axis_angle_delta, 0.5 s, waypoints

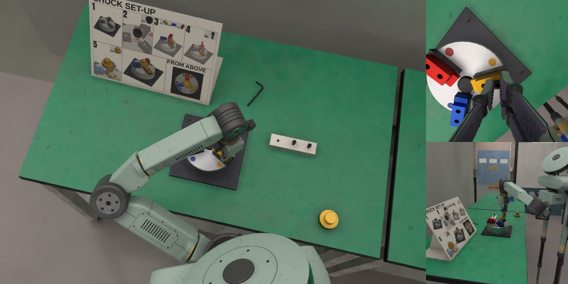R 545 -52 973, 0 0 -100, -93 -37 0, 8. Base. Camera 124 72 2256, 34 -7 -94, -16 -99 1

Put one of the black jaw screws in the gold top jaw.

position: 0.0 0.0 0.0; rotation: 0.00 0.00 -1.00 68.2; gripper: 0.0
base: 0.0 0.0 0.0
